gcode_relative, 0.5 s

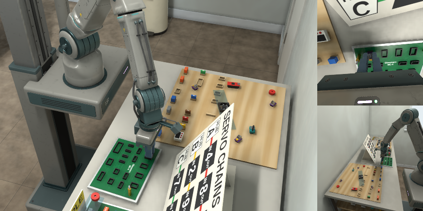R 398 -264 893, 0 -1 -100, -7 -100 1, 11. Base. Camera 653 -1046 1835, -21 71 -67, 96 28 0

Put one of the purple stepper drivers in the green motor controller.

G91 G1 X-0.6 Y0.2 Z-8.8 A0.0 B0.0 C0.0 S0.0
